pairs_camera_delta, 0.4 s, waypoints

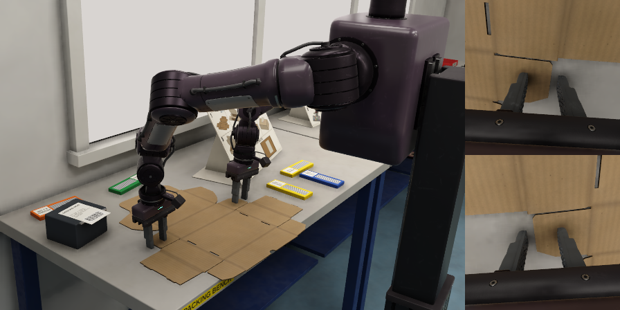R 23 134 1674, -9 95 30, -63 18 -76, 37. L -203 226 1408, 1 91 42, -63 33 -70, 37. Base. Camera 737, 4 -93 -36

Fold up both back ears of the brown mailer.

R: position x=-20 y=-2 z=+3 rotation rx=-1.1 ry=-0.3 rz=+0.9 grip=-2 | L: position x=-9 y=-6 z=+17 rotation rx=+0.8 ry=+0.2 rz=-0.5 grip=-1 | base forward=+0 left=+0 turn_left=+0.0
